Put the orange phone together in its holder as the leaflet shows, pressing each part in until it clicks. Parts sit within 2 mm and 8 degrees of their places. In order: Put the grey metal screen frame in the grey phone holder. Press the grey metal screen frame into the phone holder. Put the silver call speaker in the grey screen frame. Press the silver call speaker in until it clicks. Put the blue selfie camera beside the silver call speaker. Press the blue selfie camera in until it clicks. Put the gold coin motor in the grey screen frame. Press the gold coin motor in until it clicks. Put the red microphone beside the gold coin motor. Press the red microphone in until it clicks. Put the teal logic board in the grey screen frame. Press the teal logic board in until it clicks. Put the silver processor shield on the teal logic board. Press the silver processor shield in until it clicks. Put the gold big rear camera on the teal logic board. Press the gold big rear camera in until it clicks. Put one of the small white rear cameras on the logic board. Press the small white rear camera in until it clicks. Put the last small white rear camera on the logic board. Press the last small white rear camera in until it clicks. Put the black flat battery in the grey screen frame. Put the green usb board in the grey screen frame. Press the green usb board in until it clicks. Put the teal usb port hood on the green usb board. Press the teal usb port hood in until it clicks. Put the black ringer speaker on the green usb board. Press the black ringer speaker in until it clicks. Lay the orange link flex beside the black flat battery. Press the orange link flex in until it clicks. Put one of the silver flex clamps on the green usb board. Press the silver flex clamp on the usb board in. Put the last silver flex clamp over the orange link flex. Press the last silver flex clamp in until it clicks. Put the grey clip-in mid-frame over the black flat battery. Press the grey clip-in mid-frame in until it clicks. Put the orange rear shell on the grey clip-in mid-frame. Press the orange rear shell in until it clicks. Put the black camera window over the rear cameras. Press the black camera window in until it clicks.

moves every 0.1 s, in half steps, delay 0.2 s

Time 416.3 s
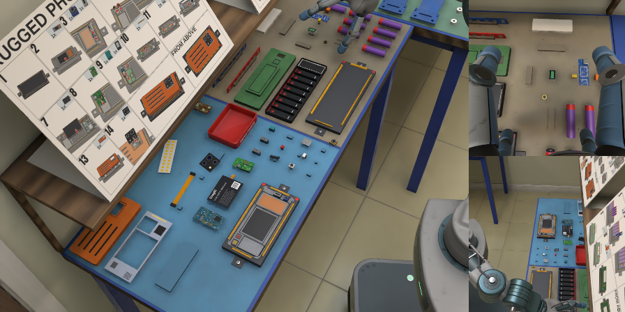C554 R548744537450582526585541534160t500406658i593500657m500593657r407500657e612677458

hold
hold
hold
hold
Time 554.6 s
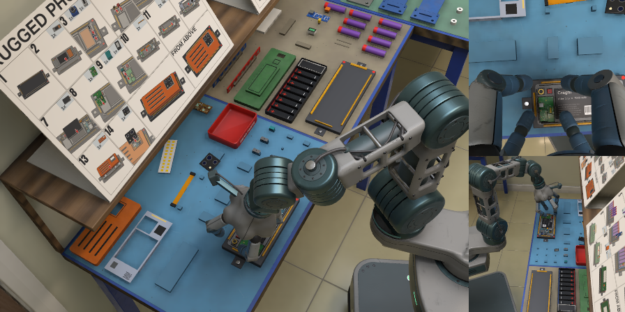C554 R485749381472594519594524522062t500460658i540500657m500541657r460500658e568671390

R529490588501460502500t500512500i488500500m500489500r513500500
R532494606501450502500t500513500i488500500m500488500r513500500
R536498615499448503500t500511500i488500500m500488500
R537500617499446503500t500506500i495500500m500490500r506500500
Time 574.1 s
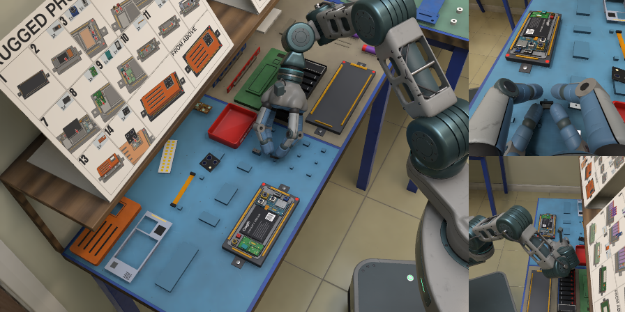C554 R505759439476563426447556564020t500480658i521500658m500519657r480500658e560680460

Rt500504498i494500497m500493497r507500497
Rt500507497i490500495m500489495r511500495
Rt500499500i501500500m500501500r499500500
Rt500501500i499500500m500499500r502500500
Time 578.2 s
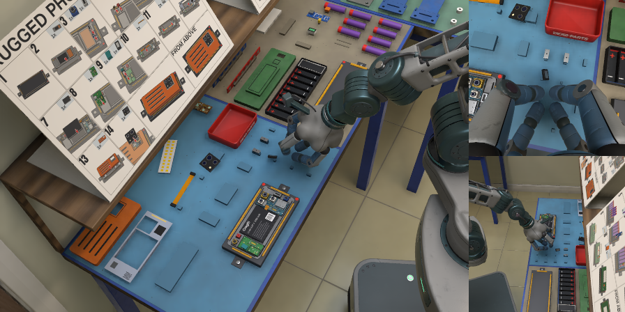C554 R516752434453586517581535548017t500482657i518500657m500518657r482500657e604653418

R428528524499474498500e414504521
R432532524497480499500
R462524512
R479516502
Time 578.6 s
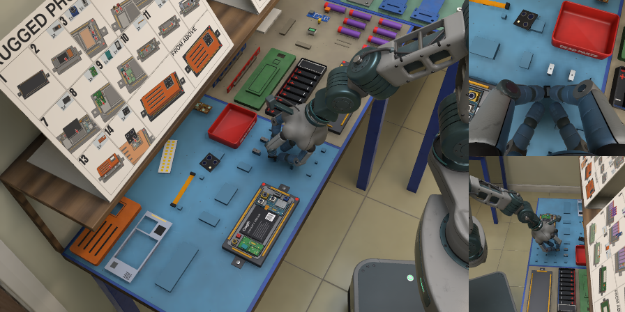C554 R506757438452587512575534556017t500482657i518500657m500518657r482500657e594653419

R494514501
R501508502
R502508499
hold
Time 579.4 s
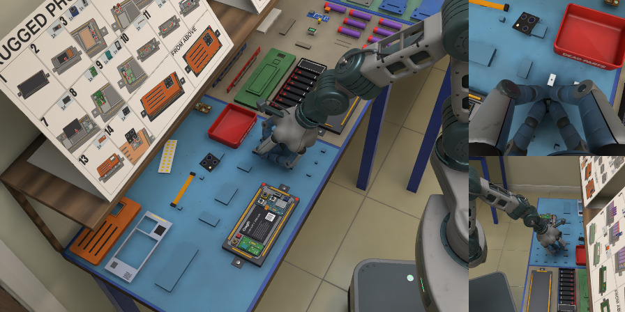C554 R502760438451587510574535557017t500482657i518500657m500518657r485500656e586655422

Rr501500502
Rt500505500i495500500m500495500r502500501
Rt500505500i495500500m500494500r503500501
Rt500505500i495500500m500494499r504500500
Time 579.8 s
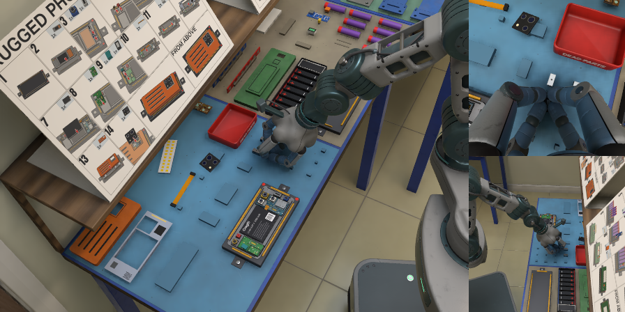C554 R502760438451587510574535557010t500486657i514500657m500515658r487500657e586655422

Rt500505500i495500500m500492499r504500501
Rt500506499i494500499m500491498r505500500
Rt500504499i496500499m500493498r504500500
Rt500507497i491500496m500489495r507500497
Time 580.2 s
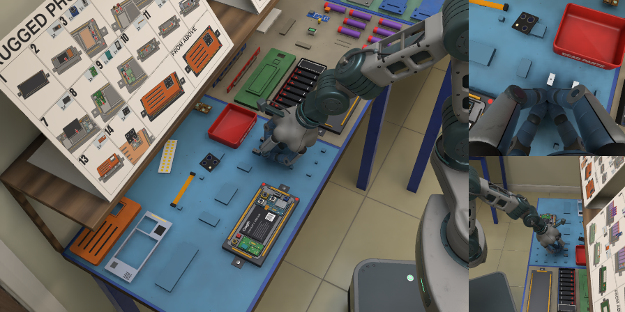C554 R503760438451587510574535557007t500489659i511500659m500515660r489500658e587655422

Rt500511495i487500493m500484492r512500494
Ri487500493r512500493
Rt500510495
Rm500485492
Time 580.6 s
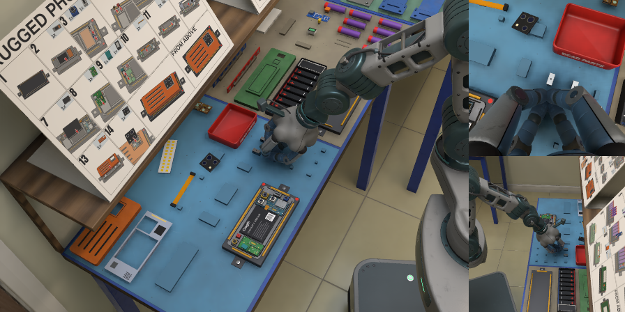C554 R503760438451587510574535557004t500490659i510500659m500513660r490500658e587655422

Rr511500494
R497504499
R497500499
R503492497
R513480495
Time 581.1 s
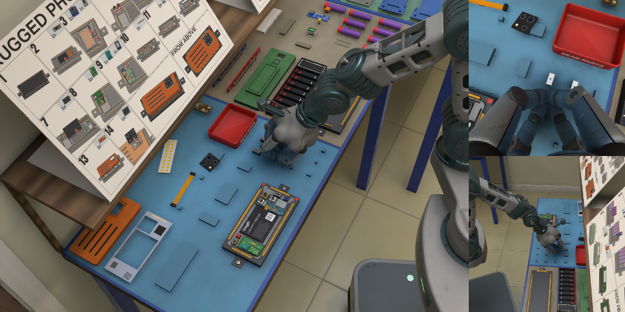C554 R503760439451587510574535557003t500490659i510500659m500512660r490500658e587655422

R537472489
R563472480
R560480479
R531492491
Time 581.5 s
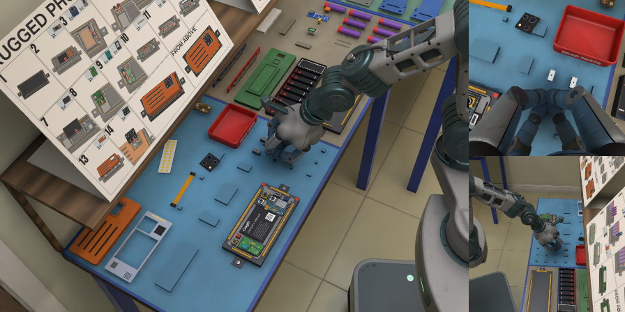C554 R506756437451587510574535557001t500490659i510500659m500510659r490500658e593654420

R506500500
hold
R499500498
R500500494
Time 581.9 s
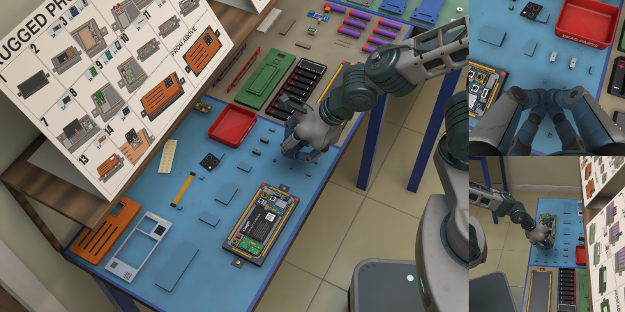C554 R514754435451587510574535557001t500490659i510500659m500510659r490500658e603653419

R500502485
R501504471
R501510461
R502514464
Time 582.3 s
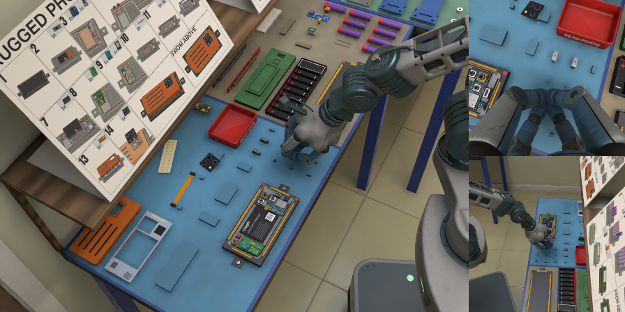C554 R514754433451587510574535557001t500490659i510500659m500510659r490500658e603653419

R502514473
R500514485e491504499
R500516494e488504498
R500516500e487502501
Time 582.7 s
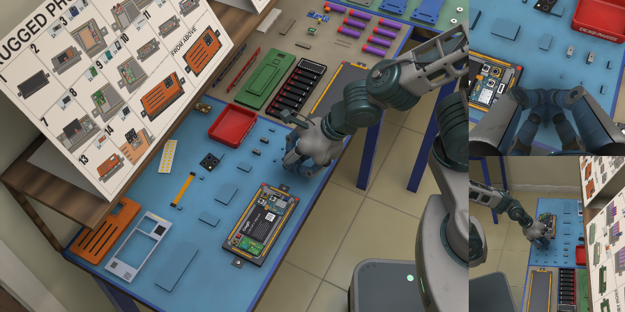C554 R515756426451587510574535557001t500490659i510500659m500510659r490500658e601653418

R500514500
R503512501
R500510500
Rt500508495i489500494m500490494r509500495
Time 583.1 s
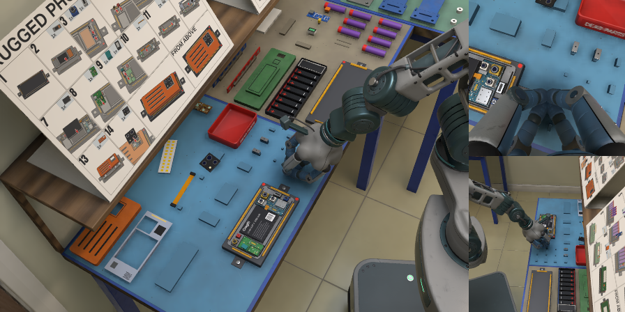C554 R515760425451587510574535557001t500490659i510500659m500510659r490500658e598653418

R500506500t500500497i498500497m500498497r501500498
Rt500490500i508500499m500508499r492500500
Rt500489500i511500499m500511499r489500500
R501498502t500492500r487500501
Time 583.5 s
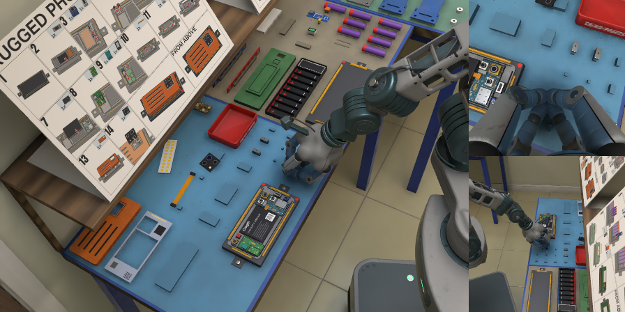C554 R515760425451586510574535557002t500489658i510500658m500511658r490500657e598653418

R501488502t500497499m500506500r489500501
R526474495r496500500e546500496
R570464486r501500500e599498488
R578466484r502500500e601498481
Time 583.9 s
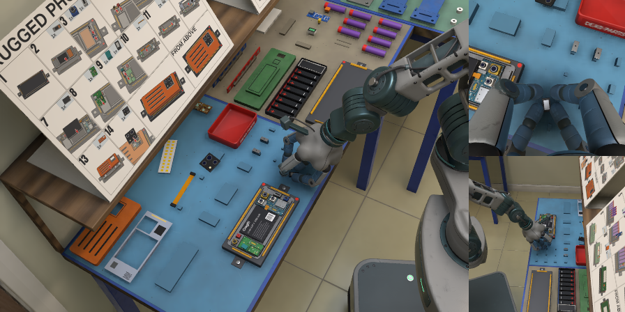C554 R515759425451587510574535557022t500479658i521500657m500521657r478500657e599653418

R558480482
hold
hold
hold
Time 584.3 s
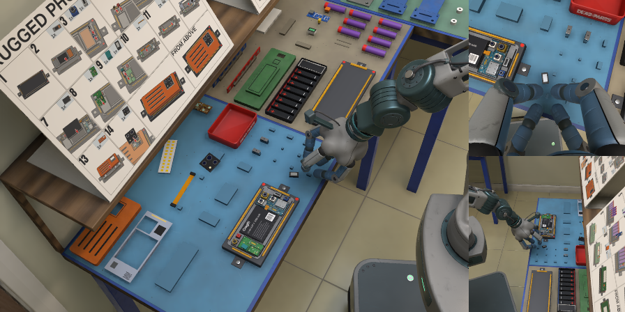C554 R528753423451586511574535557024t500479657i521500657m500522657r479500657e616653416

R502498499500498500500t500502499i497500499m500497499r503500499
R499498503500496500500t500508497i488500495m500489495r512500495
R500498504500494500500t500502499i496500498m500496498r504500498
R500496504500492500500t500507497i489500495m500489495r511500495
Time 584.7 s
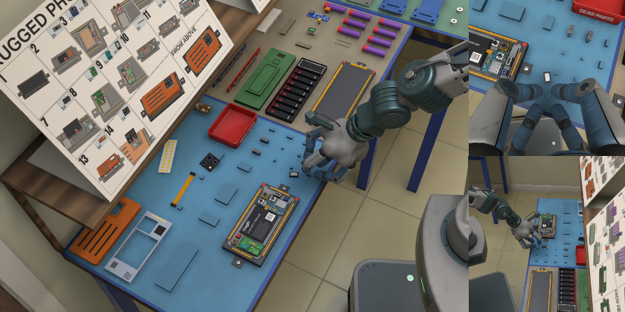C554 R527753423451587510574535558023t500479657i521500657m500521657r479500657e616653416

R498498505500490500500t500499501i501500501m500501501r499500501
R498498505500490500500t500505498i493500497m500493497r507500497
R499500503500492500500t500496503i506500504m500505504r494500504
R499500503t500501500i499500500m500499500r501500500
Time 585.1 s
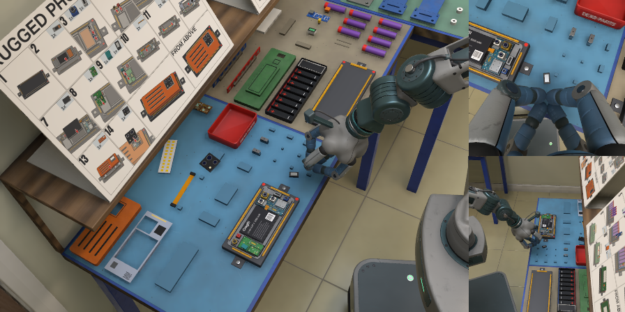C554 R526753424451587507570535562008t500486655i512500654m500513654r488500654e616653416

R499500503500498500500t500496502i506500503m500506503r494500503
Rt500498501m500504502
hold
Rm500501501
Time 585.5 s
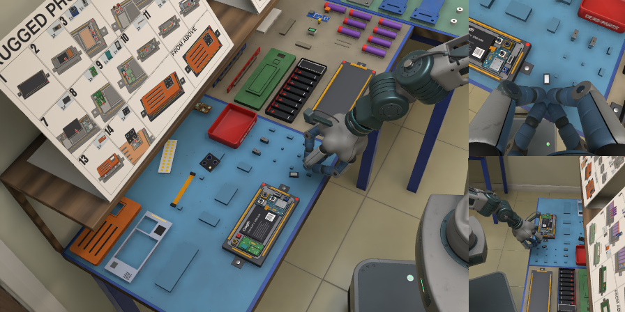C554 R526752424450587505568535565011t500484656i514500655m500514655r486500655e616653417

R497500499
R486506502
R471512504500498500500
R463514505
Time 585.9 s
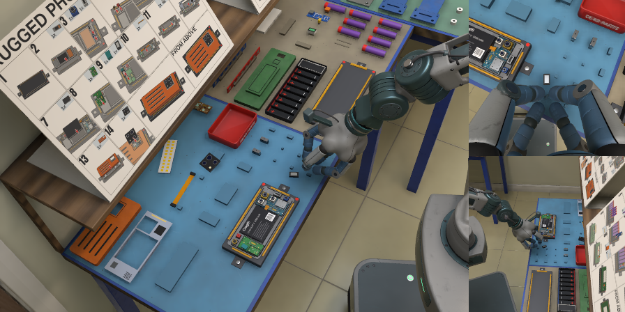C554 R526753424450587505568535565016t500482657i518500657m500518657r482500657e616653417

R462514503
R466520501
R468524502
R481520501
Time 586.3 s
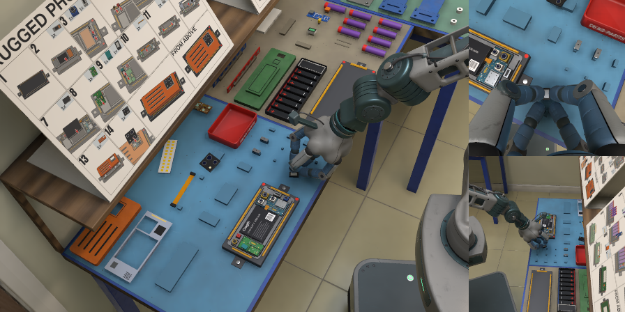C554 R518756425451587505567535565016t500482657i518500657m500518657r482500657e608654418

R494514500
R500508500
R500506500t500505500i496500500m500495500r504500500
hold
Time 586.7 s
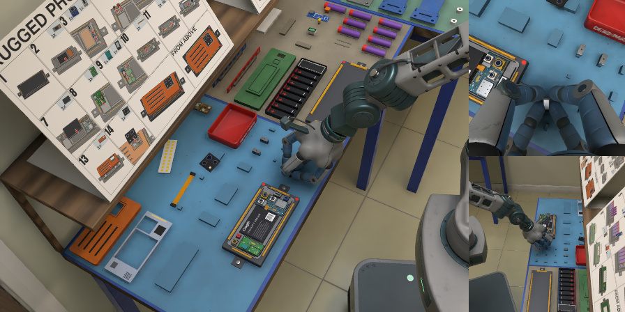C554 R515760425450587505567535565016t500482657i518500657m500518657r482500657e601655419

R502502499t500505500i496500500m500496500r504500500
Rt500505500i496500500m500495500r504500500
Rt500505500i496500500m500500499r499500500
Rt500505500i495500500m500500499
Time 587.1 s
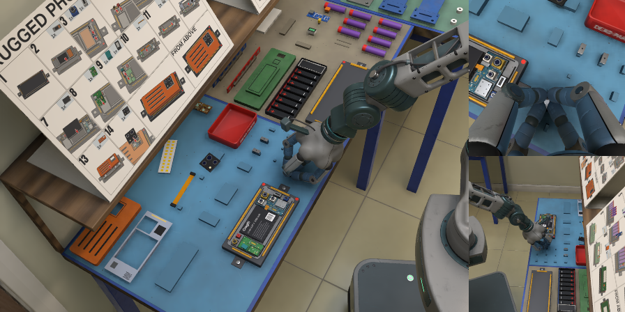C554 R515760425450587505567535565007t500488657i514500657m500514658r485500658e600655419

Rt500505499i495500499r500500499
Rt500504499i494500499
Rt500504498i495500498m500497499r504500499
Rt500507496i491500495m500492497r508500496
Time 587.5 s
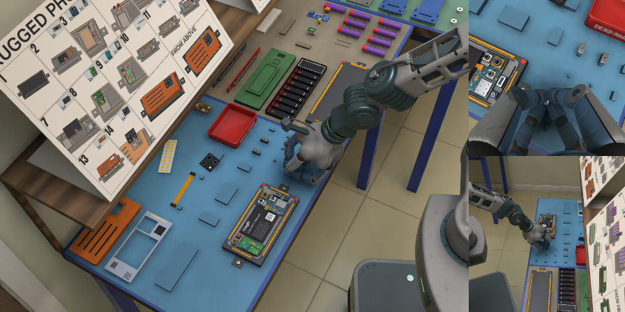C554 R515761425450587505567535565004t500491659i512500659m500514657r484500658e600655419

Rt500509495i489500493m500490495r510500495
Ri489500494
hold
Rr511500495
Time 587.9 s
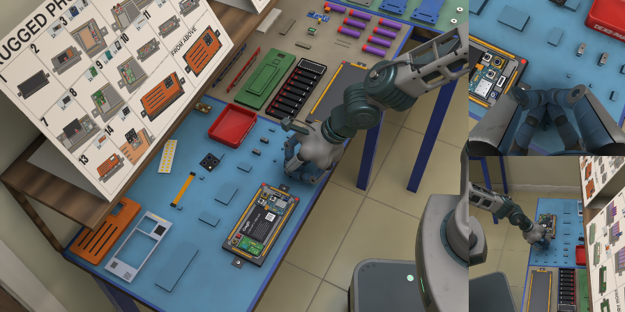C554 R515761425450587505567535565002t500492658i511500658m500513657r485500658e600655419

R500498500
R500494500
R504486500m500491496
R514474498
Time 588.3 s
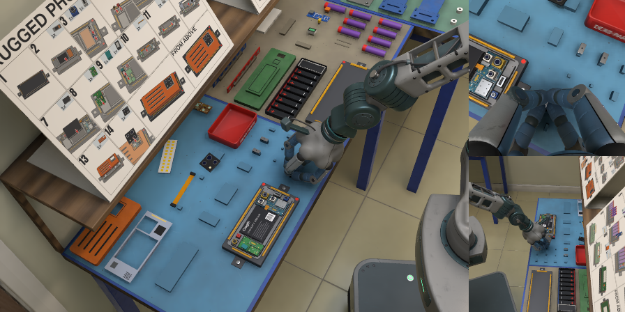C554 R515760425450587505567535565002t500492658i511500658m500513657r484500658e600655419

R538468497
R567468493
R562476493
R532490498
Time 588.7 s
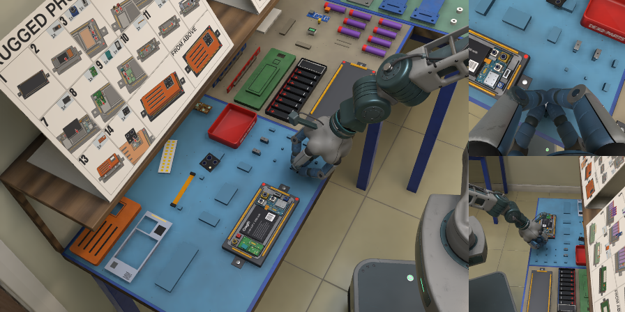C554 R521755425450587505567535565001t500492658i511500658m500512657r484500658e607654418

hold
hold
hold
R484494478498506501500
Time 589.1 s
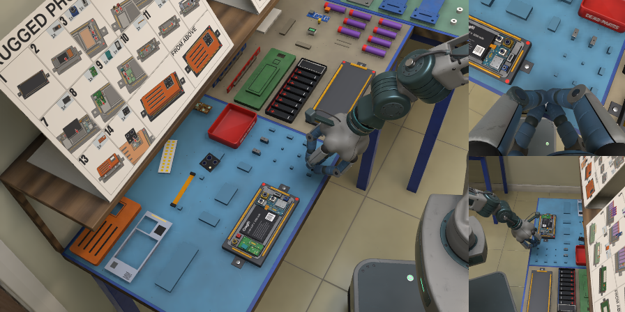C554 R527753424450587505567535565001t500492658i511500658m500512657r484500658e617653417

R468488455498512501500
R451488432499518498500
R439490417501524497500e429508482
R432492407502526499500e415512469
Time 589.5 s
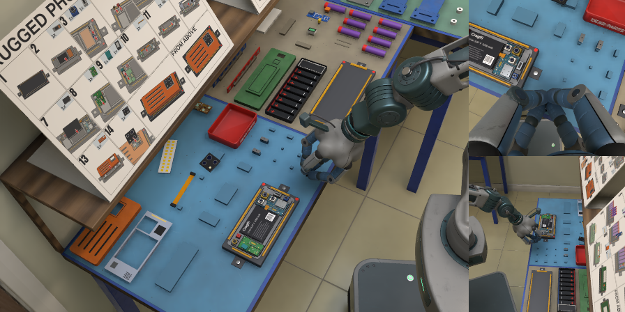C554 R522751418450587507571536561001t500492658i511500658m500512657r484500658e615653417

R434494406501526502500e410514458
R435498408501524502500
R436500410500524500500e418532435
R434504411500526500500e432558416
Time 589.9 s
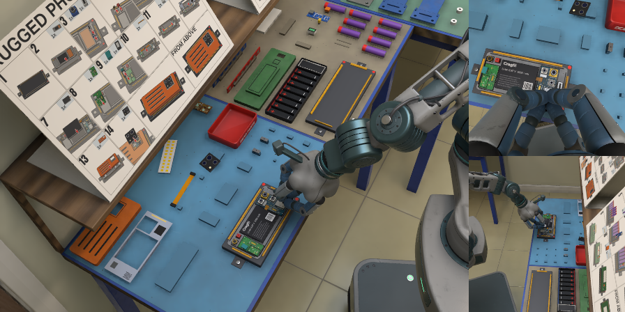C554 R508749399453587516581535546001t500492658i511500658m500512657r484500658e597655411

R437510414501524502500e437576412
R448516429501518502500e444568430
R462516451501512502500e457552451
R479508476501508502500
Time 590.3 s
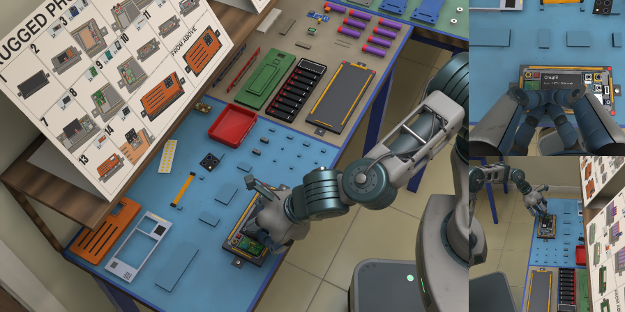C554 R495751380458587525589534531001t500492658i511500658m500512657r484500658e581666395

R492502491
R497500499
hold
hold
